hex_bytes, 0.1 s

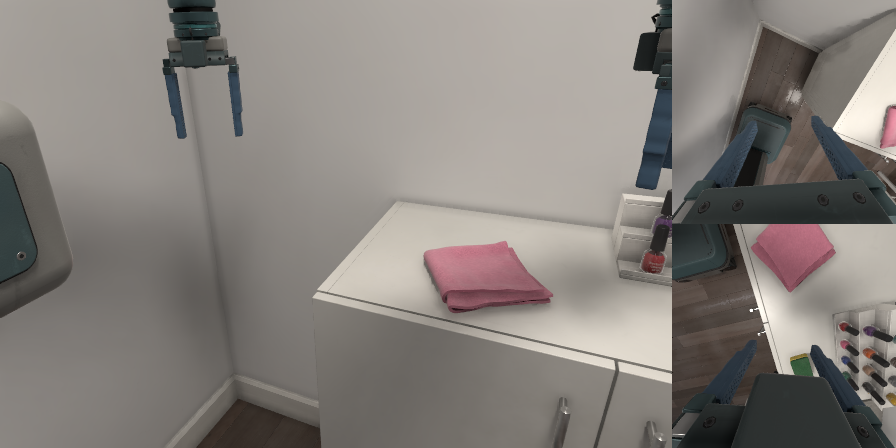R 344 153 471, 1 100 0, 68 0 73, 80. L -208 152 727, 0 100 0, 100 0 5, 80. Camera 1175, -1 41 91, 100 3 0

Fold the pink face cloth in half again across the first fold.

done
